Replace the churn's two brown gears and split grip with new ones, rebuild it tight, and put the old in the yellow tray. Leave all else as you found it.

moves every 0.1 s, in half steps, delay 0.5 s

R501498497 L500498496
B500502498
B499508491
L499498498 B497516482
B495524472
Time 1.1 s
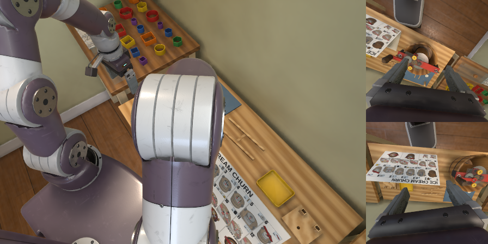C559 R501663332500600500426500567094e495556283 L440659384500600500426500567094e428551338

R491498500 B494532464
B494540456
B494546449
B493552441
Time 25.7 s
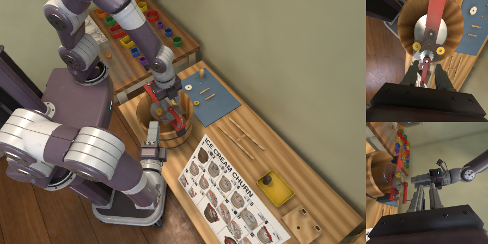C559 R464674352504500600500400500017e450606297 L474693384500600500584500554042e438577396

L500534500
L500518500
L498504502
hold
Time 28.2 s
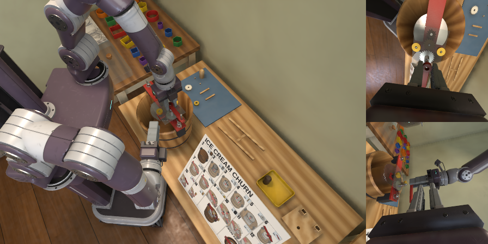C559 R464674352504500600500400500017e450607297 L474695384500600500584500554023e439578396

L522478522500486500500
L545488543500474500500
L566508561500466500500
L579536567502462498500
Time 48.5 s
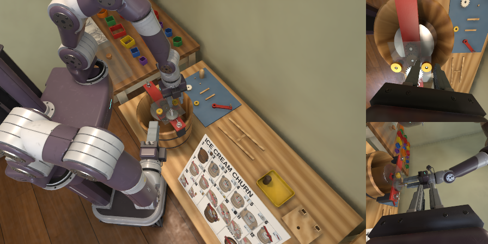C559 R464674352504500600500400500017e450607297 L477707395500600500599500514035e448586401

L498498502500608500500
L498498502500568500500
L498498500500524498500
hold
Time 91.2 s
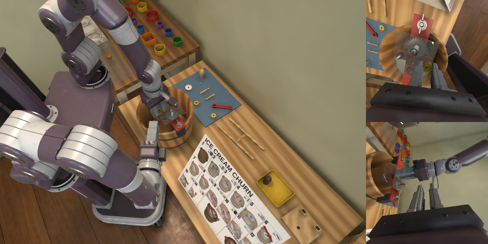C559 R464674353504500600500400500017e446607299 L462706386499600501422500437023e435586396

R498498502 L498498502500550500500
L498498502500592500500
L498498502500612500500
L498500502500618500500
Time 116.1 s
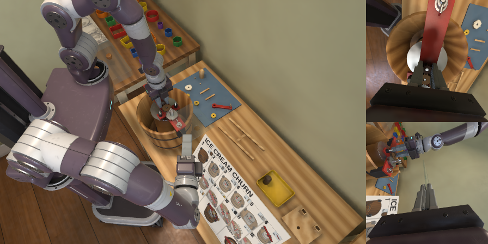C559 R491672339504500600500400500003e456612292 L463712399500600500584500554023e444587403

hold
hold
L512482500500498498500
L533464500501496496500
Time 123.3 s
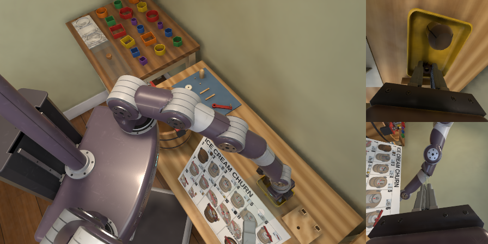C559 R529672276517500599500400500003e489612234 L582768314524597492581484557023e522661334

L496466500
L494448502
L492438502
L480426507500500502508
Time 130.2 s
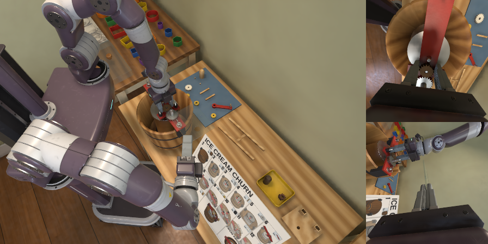C559 R491672339505500600500400500003e456612292 L467713395500600500584500554040e445589400

hold
L498496500
L498486500
L496472499
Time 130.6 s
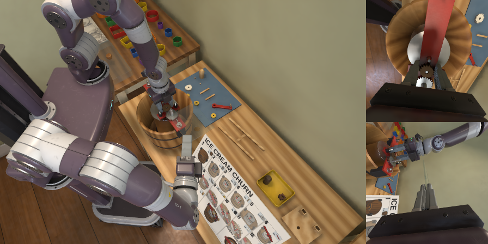C559 R491672339505500600500400500003e456612292 L467713395500600500584500554033e445589400

L496466501
L496466499
L498478500
hold
hold
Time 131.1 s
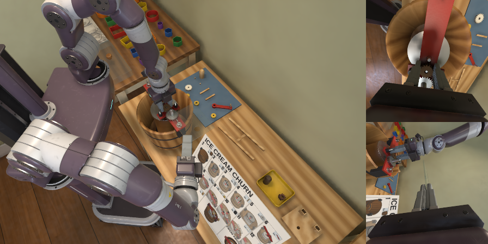C559 R491672339505500600500400500003e456612292 L467711395500600500584500554033e443587400

hold
L509480506500496498500
L525462510500494498500
L556460518500488498500
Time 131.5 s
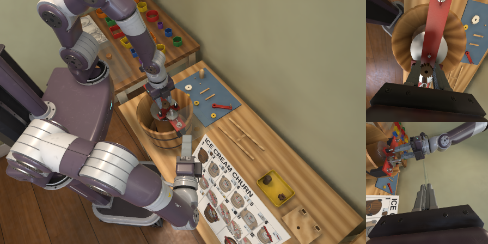C559 R491672339505500600500400500003e456612292 L466705394500600500584500554033e440584401

L586470521500482498500
L610494519499484496500
L620524510499488494500
L616554500
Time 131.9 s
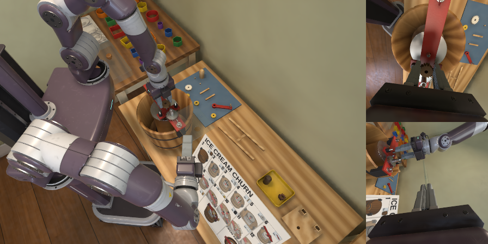C559 R491672339505500600500400500003e456612292 L468703395501600500583499555033e438582402

L601576491499498492500
L592590485499498492500
L584596484499498492500
L578596481499500492500
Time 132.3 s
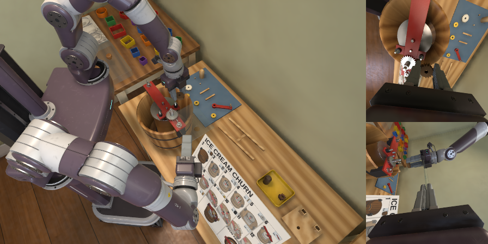C559 R491672339505500600500400500003e456613292 L488699399502600499577499564033e449587404

L576596481499500492500
L570586484
L559572486499500494500
L540550489
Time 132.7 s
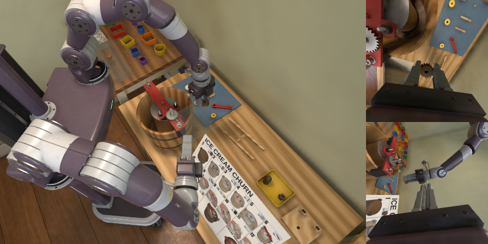C559 R491672339505500600500400500003e456612292 L510716397504600499575497566033e466606402

L523528494
L511512498
L502504498
hold
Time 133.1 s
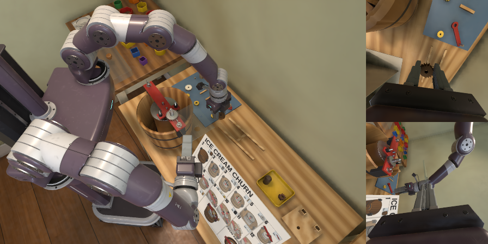C559 R491672339505500600500400500003e456612292 L526735393507600499575495566033e476628400

hold
hold
B505496498
B514488495
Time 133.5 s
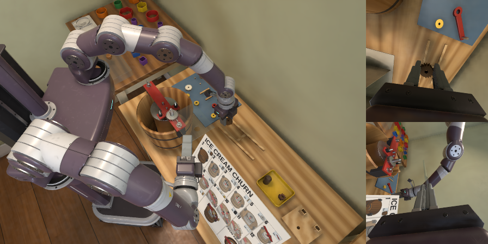C559 R491672339505500600500400500003e456612292 L531741392509600499575494566033e478634399

B524479491
B533472488
B540466485
B545461483
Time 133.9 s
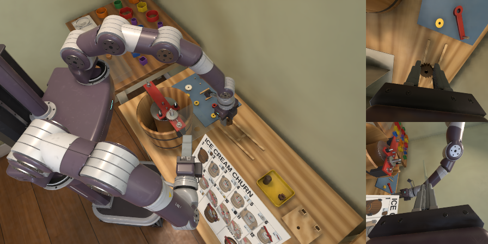C559 R491672338505500600500400500003e456612291 L532741391509600499575494566033e478634398

B547459482
B548458482
B546460482
B542464484
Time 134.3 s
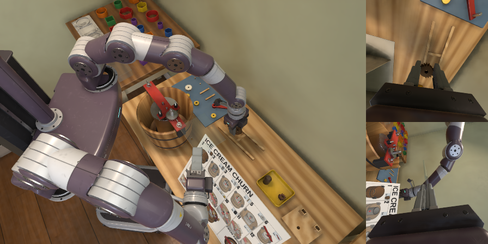C559 R503672321509500600500400500003e466613276 L545741373509600499577494563033e492635382

B537469486
B530475489
B520483492
B510492496
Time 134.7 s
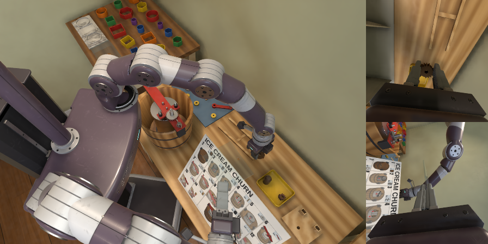C559 R519672295514500599500400500003e479612252 L563742344509600498580494559033e511634357

hold
hold
hold
hold
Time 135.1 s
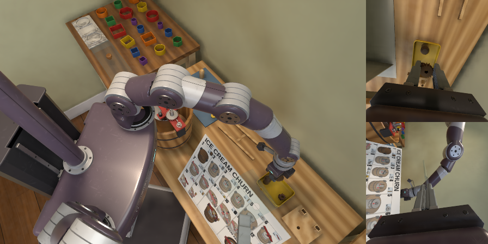C559 R528672277517500598501400500003e487612236 L575742326508600498582494556033e522634340

hold
hold
hold
hold
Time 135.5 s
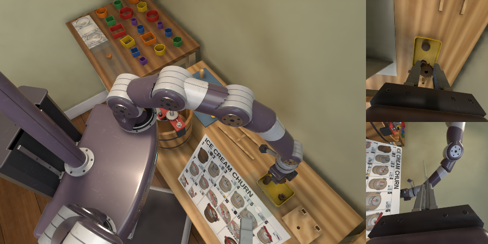C559 R528672278518500598500400500003e487612236 L574741326509600498583494556033e523634339

hold
L498500500
L500510498
L500540496
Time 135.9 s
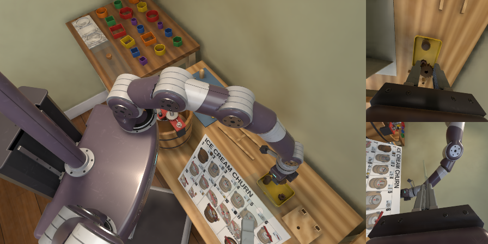C559 R528672277518500598500400500003e487612236 L575741325509600498583494556033e523634339

L500570496
L500568498
L500548500
L498522500
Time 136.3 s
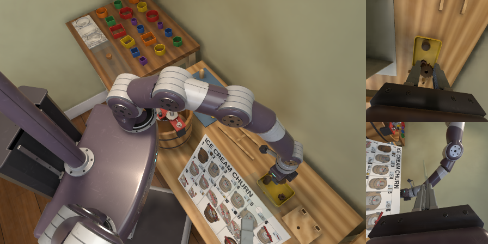C559 R528672277518500598500400500003e488612236 L575742325509600498583494556033e523635339

hold
hold
L498498502500502500500
hold
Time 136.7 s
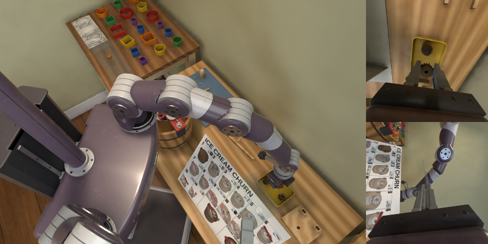C559 R528672277518500598500400500003e487612236 L576755324508600498583494556033e524648339

L498498502500500500500
L498502500
L496518500
L494534502500502500500
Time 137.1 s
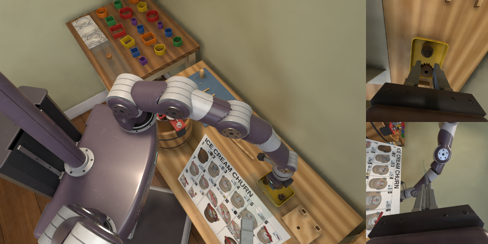C559 R528672277518500598500400500003e487612236 L575756324509600498583494556033e524649339

L494542502
L498538500
L500532500
L498526500
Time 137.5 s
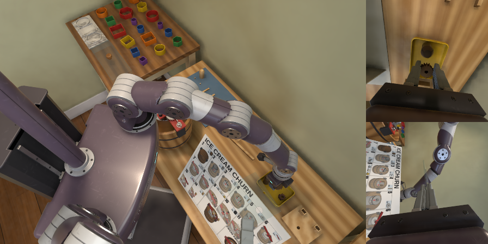C559 R528672277518500598500400500003e487612236 L575758324508600498583494556033e524651339

L498514500
hold
hold
L498498500500502500514
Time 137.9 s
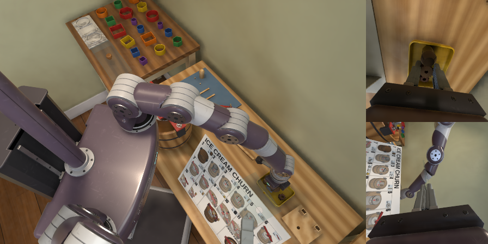C559 R528672277518500598500400500003e487612236 L575767324508600498583494555033e523660339

L498498500500502500509
hold
L498498502
L498494502
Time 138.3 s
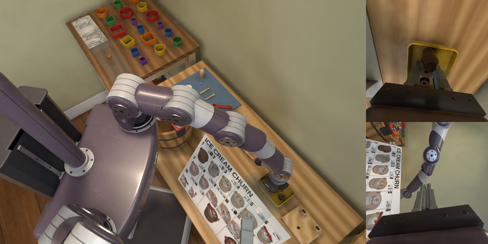C559 R528672277518500598500400500003e487612236 L575769324508600498583494555033e522663339

L498478500
L498458500
L496442502
L492432508500500500506
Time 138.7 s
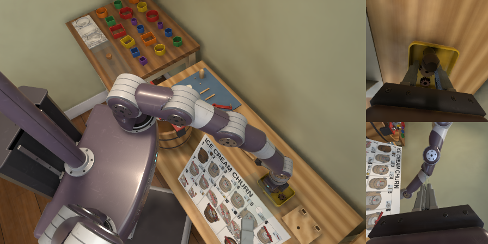C559 R528672277518500598500400500003e487612236 L575769324508600498584494554042e522663339

L477426529500500502500
L458422554500502504500
L441438580
L432456601502500504500
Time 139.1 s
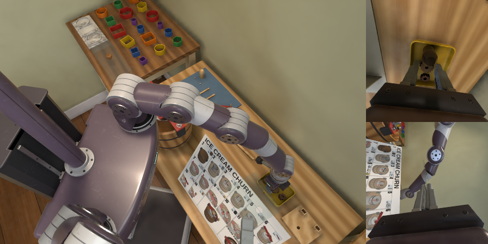C559 R528672277518500598500400500003e488612236 L575761324509600498584494554042e523654338

L429478613502494504500
L431490619502490506500
L431500621502488506500
L431504621500484504500
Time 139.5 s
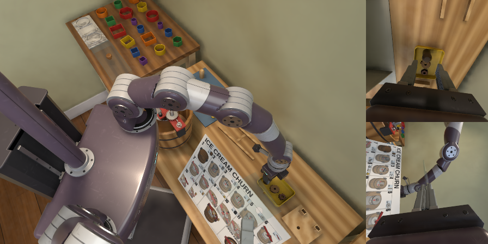C559 R528672277517500598500400500003e488612236 L567747334508600497584494553048e522633344

L433506619500480504500
L437508617502478504500
L437510617502476504500
L435512621502474504500
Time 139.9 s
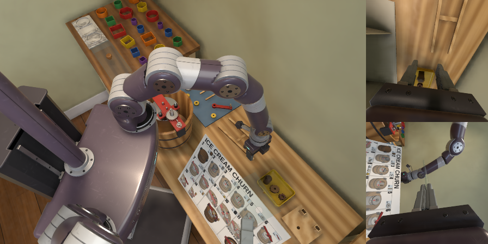C559 R528672277518500598500400500003e488612236 L553744359506600498581496559048e519624360

L435512621502472504500
L433514621502470502500
L433512619502470502500
L431508617502472504500
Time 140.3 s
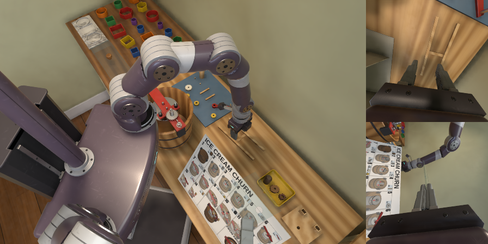C559 R528672278518500598500400500003e488612236 L539746384504600498571498571048e514623379

L427510613502474504500
L429512611502474502500
L425514609502474502500
L421514607504476504500
